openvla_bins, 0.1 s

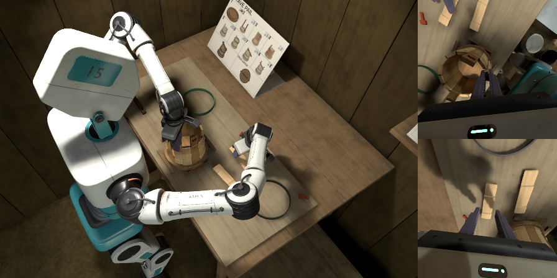R 130 52 1450, -17 27 95, -87 41 -28, 46. L -118 27 1357, -1 56 83, -31 79 -53, 11. Base. Camera 1299, 0 -56 -83

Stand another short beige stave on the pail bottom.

128 131 134 128 128 128 92 129 129 130 128 128 128 0 128 128 128
